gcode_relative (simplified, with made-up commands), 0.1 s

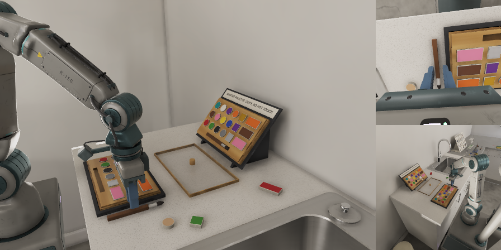R 352 -234 36, 0 1 -100, 1 100 1, 19. Base. Camera 248 -815 447, 38 85 -36, 91 -42 -4

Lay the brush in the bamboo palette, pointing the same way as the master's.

G91 G1 X-0.1 Y-0.3 Z-1.1
